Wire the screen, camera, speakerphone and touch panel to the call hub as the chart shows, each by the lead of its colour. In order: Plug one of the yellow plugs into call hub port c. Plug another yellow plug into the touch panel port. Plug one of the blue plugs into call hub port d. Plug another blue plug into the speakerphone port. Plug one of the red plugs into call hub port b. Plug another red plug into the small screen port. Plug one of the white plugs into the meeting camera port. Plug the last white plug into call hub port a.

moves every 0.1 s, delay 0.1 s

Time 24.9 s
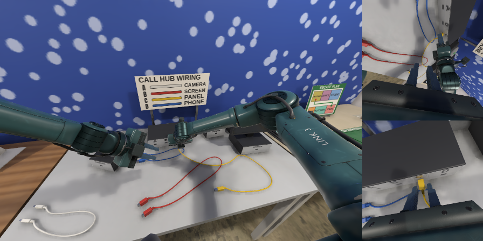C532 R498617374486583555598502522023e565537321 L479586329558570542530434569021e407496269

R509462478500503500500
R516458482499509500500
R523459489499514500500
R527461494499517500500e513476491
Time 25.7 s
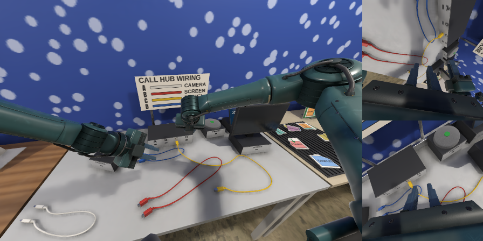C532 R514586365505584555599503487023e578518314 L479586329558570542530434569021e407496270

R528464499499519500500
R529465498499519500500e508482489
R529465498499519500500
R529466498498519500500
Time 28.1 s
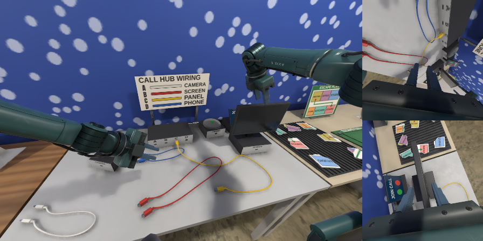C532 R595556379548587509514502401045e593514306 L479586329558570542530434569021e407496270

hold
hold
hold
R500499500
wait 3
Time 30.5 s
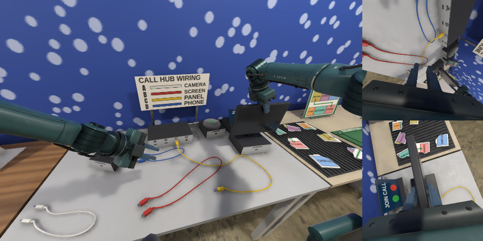C532 R603569380548587509514502401022e597519305 L479586329558570542530434569021e407496270

hold
hold
hold
R500497500
R500494499
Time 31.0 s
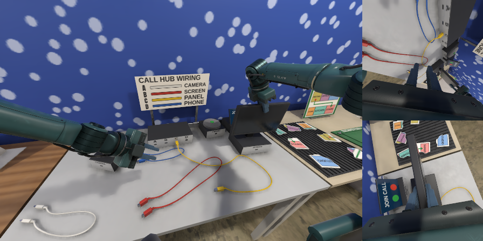C532 R603569380548587509515502401018e597519305 L479586329558570542530434569021e407496270

R500489500
R500483500
R500479499
R498477498
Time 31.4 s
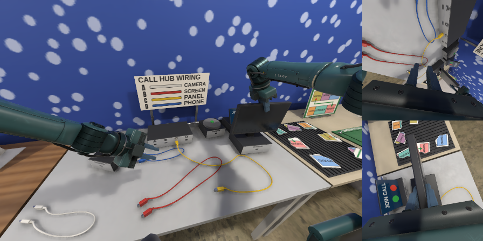C532 R603568380548588507514500401018e597518304 L479586329558570542530434569021e407496269

R495479499
R494477499
R495481499
hold
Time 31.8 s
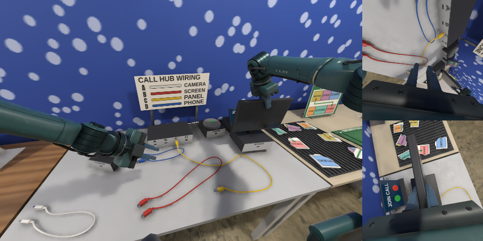C532 R602563380548587507514501401018e596517304 L479586329558570542530434569021e407496269

hold
hold
hold
hold
R497489497
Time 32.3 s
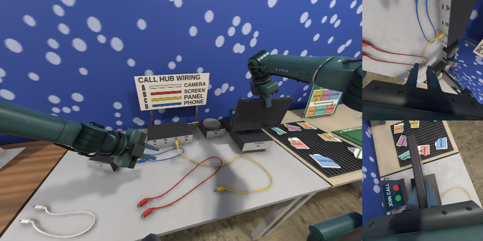C532 R602562380548587508514501401018e596517305 L479586329558570542530434569021e407496269

R496488497
R496487496
hold
hold
hold
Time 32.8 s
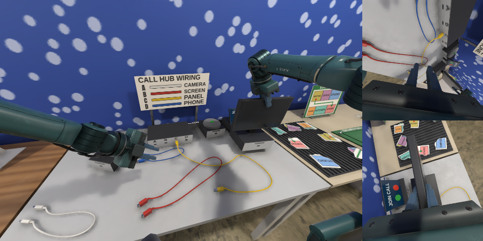C532 R602562379548587508514501401018e596516304 L479586329558570542530434569021e407496269

R501489493
R504489487
R508488480501499500500
R510488476500498500500
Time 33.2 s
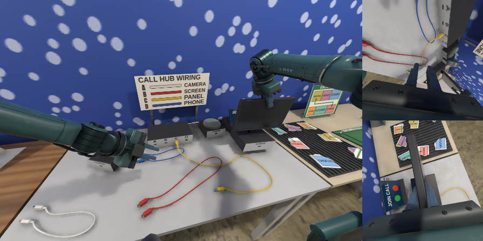C532 R604561377548587508514502401018e599516302 L479587329558570542530434569021e407496269

R511488477500494500500
R511488480500490500500
R509489485501488501500
R507490488502488501500
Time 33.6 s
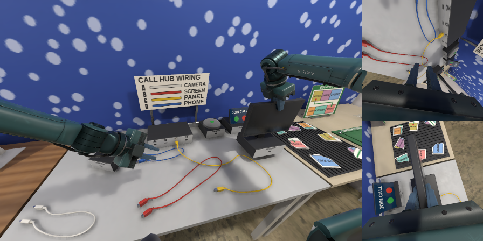C532 R609561369548587511523500403018e609517293 L479586329558570542530434569021e407496269

R505490489502488501500e519513482
R506489490501488500500
R506490490500488500500
R507489491501488500500
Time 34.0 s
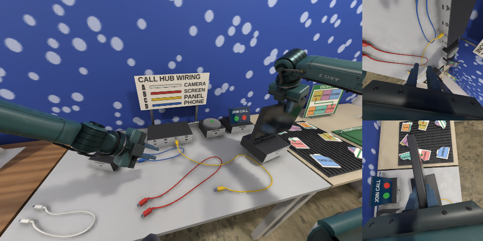C532 R614561364544588521541501409018e618522286 L478586329558570542530434569021e407496269

R506490491502488500500
R506490491502488501500
R506490491501488501500
R506489490501489501500
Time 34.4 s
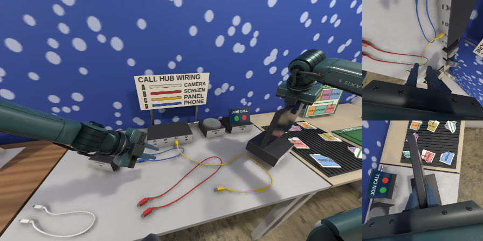C532 R618561361539587529557501418018e623527278 L479586329558570542530434569021e407496269

R505488490501489500500
R505489491502488500500
R505489491502487500500
R505489491502488500500
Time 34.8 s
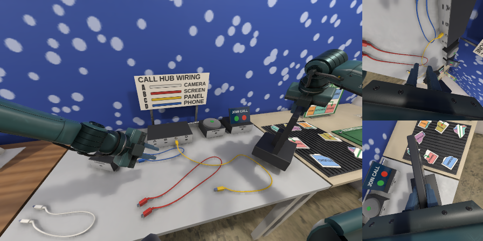C532 R622561358533588535571501429018e627533272 L479586329558570542530434569021e407496269

R505489490501488501500
R505489490501488501500
R505489490501488501500
R506489490502488500500
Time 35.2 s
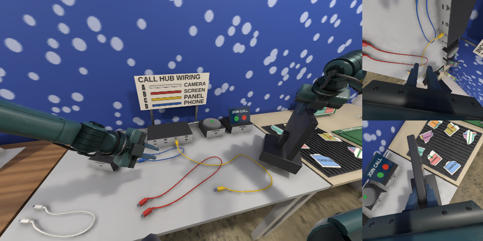C532 R626561355526588540583501444018e630539266 L479586329558570542530434569021e407496269

R506489490502488500500
R506490489502488500500
R505489489501488501500
R505489489501488501500
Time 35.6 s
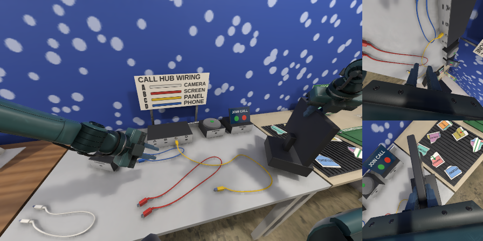C532 R630561351518587545592501461018e632545261 L478586329558570542530434569021e407496269

R505488489501489501500
R506489489502489500500
R506490489501488500500
R506490489501488501500
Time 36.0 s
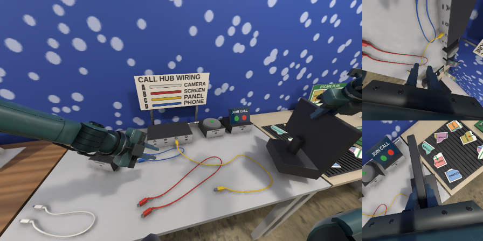C532 R633561348509588547598502478018e632550258 L478586329558570542530434569021e407496269

R505490488501488501500
R505491489501489500500
R504496491501491500500
R502501494501494500500
